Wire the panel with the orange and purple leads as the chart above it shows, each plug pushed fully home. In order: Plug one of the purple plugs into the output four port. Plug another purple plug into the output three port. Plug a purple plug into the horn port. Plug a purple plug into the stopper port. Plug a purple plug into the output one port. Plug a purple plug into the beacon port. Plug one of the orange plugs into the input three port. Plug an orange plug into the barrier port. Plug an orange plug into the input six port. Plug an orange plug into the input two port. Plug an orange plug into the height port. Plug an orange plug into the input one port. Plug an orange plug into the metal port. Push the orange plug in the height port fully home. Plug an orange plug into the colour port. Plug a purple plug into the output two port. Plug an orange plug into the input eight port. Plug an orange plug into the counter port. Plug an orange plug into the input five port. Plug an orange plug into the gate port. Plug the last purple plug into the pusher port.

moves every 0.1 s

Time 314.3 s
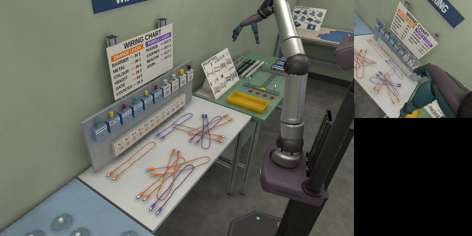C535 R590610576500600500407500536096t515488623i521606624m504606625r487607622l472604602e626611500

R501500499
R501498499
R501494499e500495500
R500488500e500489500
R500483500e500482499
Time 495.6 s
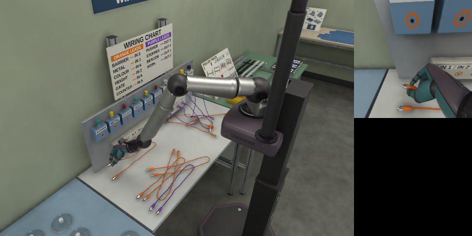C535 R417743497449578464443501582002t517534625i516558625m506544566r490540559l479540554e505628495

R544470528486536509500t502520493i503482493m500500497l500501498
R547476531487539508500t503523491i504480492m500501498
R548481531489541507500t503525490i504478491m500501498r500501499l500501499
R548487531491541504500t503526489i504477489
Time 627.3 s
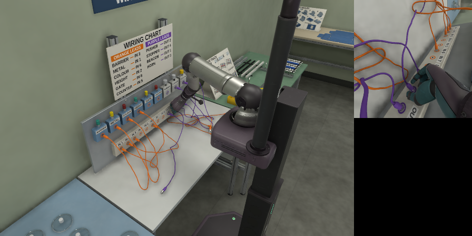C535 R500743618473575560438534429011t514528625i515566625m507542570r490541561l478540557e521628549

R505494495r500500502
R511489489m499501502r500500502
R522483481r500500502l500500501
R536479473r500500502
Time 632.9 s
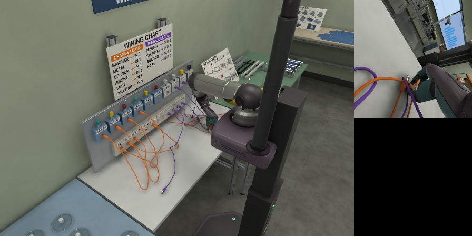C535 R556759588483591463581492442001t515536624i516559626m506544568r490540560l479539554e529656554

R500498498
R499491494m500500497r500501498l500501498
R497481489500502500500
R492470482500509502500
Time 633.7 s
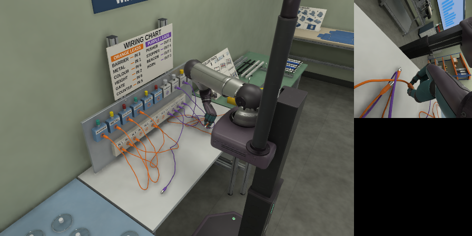C535 R548744578465590475557499418001t515536624i516559626m507545563r490542557l478541551e523639552

R469480478503542510500
R465484484504542510500
R462487488505542509500
R457489495507542508500
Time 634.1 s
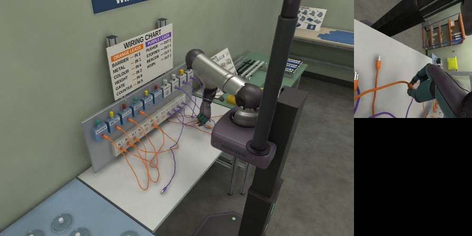C535 R535738573449586502510508401001t515536624i516559626m507545563r490543556l478542551e525625552

R453491500508542507500
R450493506509542505500
R448495508509541504500
R447497510509539503500
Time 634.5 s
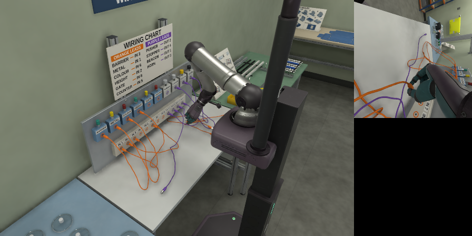C535 R518736577453581535462517409001t515536624i516559626m507545563r490543556l478542551e524614548

R449498511509536502500
R455500513507529501500
R462503515506522501500
R468506518504514501500
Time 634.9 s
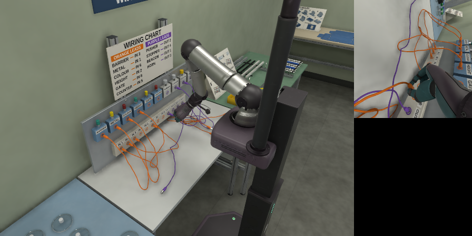C535 R503736582467577555434523428001t514536624i516559626m507545563r490543556l478542551e519609541

R470509520503508500500
R473511521502504500500
R474512520
R479513518
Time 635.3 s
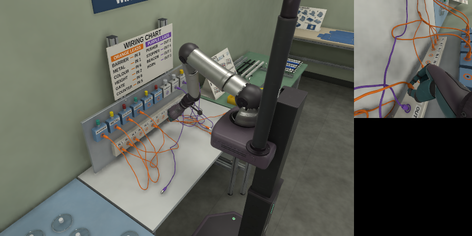C535 R493740589470576558431524432001t514536624i516559626m507545563r490543556l478542551e517613541

R482512515
R488509510
R492504506
hold
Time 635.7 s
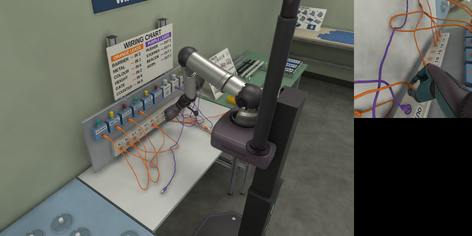C535 R489743593470576558431524432001t514536624i516559626m507545563r490543556l478542551e516618542

R498499500
hold
hold
hold
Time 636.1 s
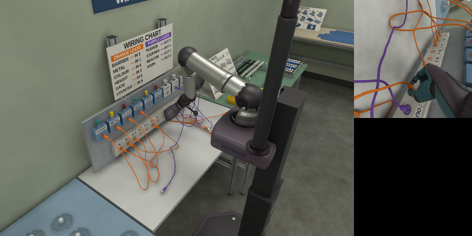C535 R488743593470576558431524432001t514536624i516559626m507545563r490543556l478542551e516618542

R501499500
hold
hold
Rt505527489r500501500
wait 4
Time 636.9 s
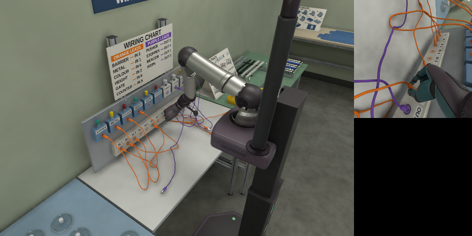C535 R488743593470576558431524432001t514536624i516559626m507545563r490543556l478542551e516618542

hold
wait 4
Rt506527489i504474488
hold
hold
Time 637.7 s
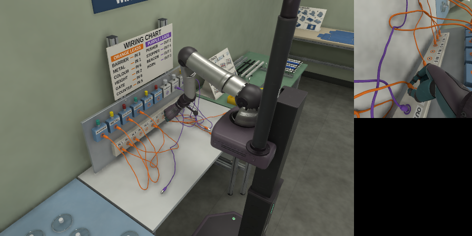C535 R488743593470576558431524432001t514536624i517559626m507545563r490543556l478542551e516618542

hold
hold
hold
hold
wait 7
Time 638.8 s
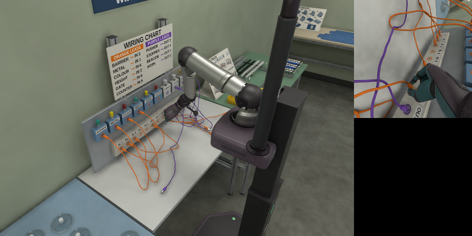C535 R488743593470576558431524432001t515536624i517559626m507545563r490543556l478542551e516618542

hold
hold
Rt507527489
hold
hold
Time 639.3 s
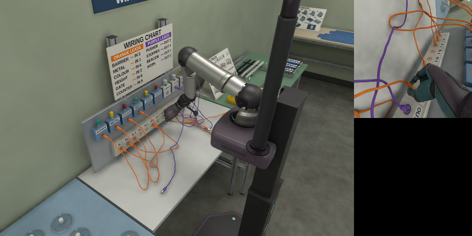C535 R488743593470576558431524432001t516536625i517559626m507545563r490543556l478542551e516618542

hold
hold
hold
R497499502499498500500t503527488
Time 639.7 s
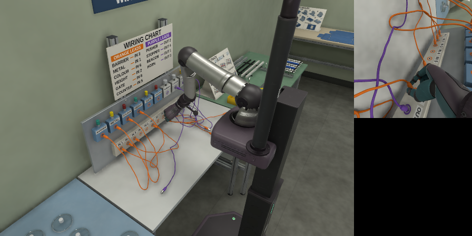C535 R488743593470576558431524432001t517536625i517559626m507545563r490543556l478542551e516618542

R494499504499496499500
R492499506
R493500505
R494500504
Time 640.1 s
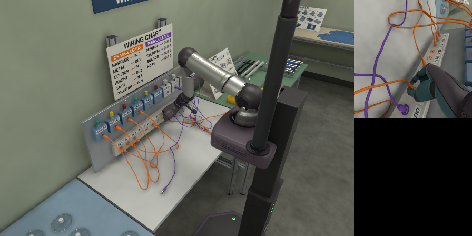C535 R486743594469576556433524430001t517536625i517559626m507545563r490543556l478542551e516619542

R495499504
R495498504
R496497506
R496498506
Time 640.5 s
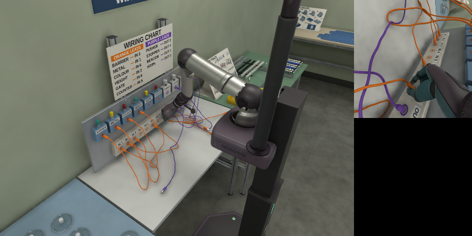C535 R484743595469577556433524429001t517536624i517559626m507545563r490543556l478542551e515620542

R495499507t502526489
R494500506
R493499505
R492498505
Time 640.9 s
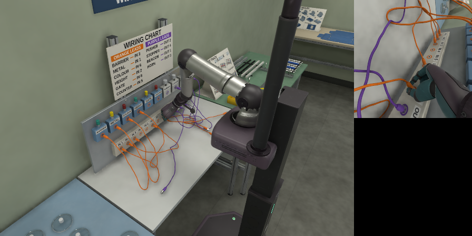C535 R484744596469577556434524429001t518536625i517559626m507545563r490543556l478542551e515621542

R492496506
R493497507
R493498508
R493498507
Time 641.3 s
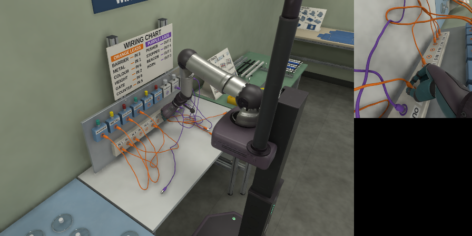C535 R484744596469577556434525429001t519536625i517559626m507545563r490543556l478542551e515621542

R494498506
R496498504
R498499502
R499499502
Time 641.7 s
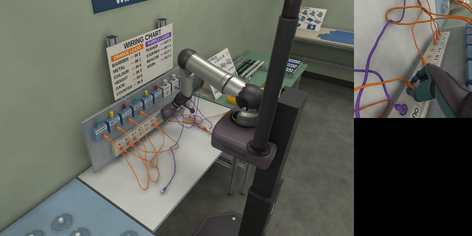C535 R484744596469577556434525429001t519536625i517559626m507545563r490543556l478542551e515621542

hold
hold
hold
R497497504499498499500
R498496505497495497500
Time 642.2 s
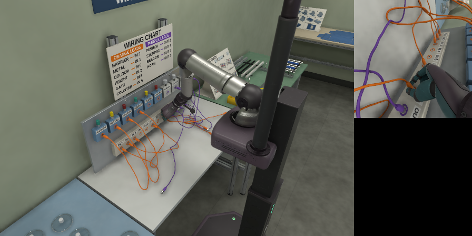C535 R484744596469577556434524429001t519536625i517559626m507545563r490543556l478542551e515621542

R498495505496494495500
R497495506496494495500
R495495507
R494496508
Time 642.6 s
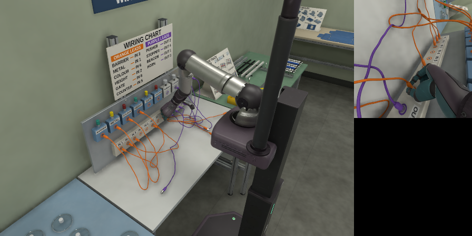C535 R484743596470582549440525424001t519536625i517559626m507545563r490543556l478542551e514622541

R493498509500499500500
R493500509
R493500508
R492498507
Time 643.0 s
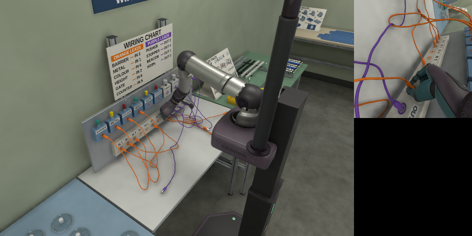C535 R483743597470582548441524423001t519536624i517559626m507545563r490543556l478542551e514623541

R492497508
R492496508
R492497509
R492498508
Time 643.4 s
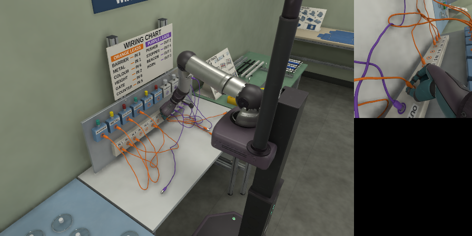C535 R483743597471583548442524423001t521537624i518560626m507545563r490543556l478542551e514623541

hold
R493498506
R495498505
R498499503
hold
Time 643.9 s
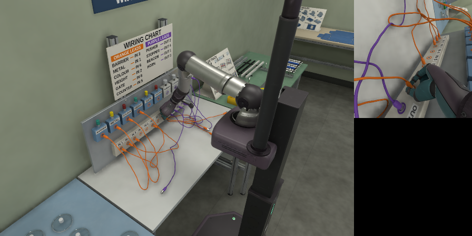C535 R483743597471582548441525423001t521537624i517560626m507545563r490543556l478542551e514623541

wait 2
Rt498520493i502479492
Rt499507498i500493498
Rt500499500i500501500
Rt500497500i500503500
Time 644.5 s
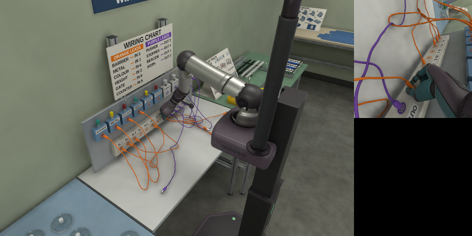C535 R482743598470582549441525423002t521536625i517561626m507545563r490543556l478542551e514623541

Rt499495500i500504500
Rt497494500i499504499m500498503r500497503l500498504
Rt496495500m500498507r501497505l500499503
Rt496498500i499500500m500499509r500498509l501498506
